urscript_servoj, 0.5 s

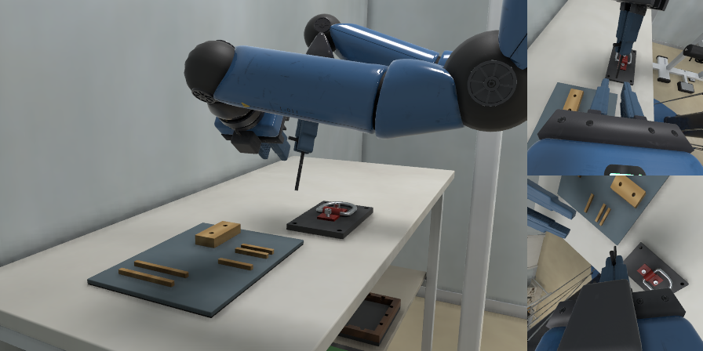R joints -4 21 89 27 -106 -30, 556 -86 1011, 0 43 -90, 68 -67 -31, 5. L joints -1 21 77 55 -94 97, 566 27 1021, 0 -82 -57, -100 0 0, 24. Torso joints 801. Camera 240 760 1159, 42 -88 -22, -91 -43 0
servoj([-0.0708, 0.3667, 1.5509, 0.4629, -1.8476, -0.5260]) # right
rq_move(241) # right
servoj([-0.0115, 0.3726, 1.3420, 0.9647, -1.6470, 1.6981]) # left
rq_move(190) # left
set_torso([0.801])

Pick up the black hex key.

servoj([-0.0848, 0.3487, 1.5973, 0.3214, -1.8994, -0.8929]) # right
rq_move(255) # right
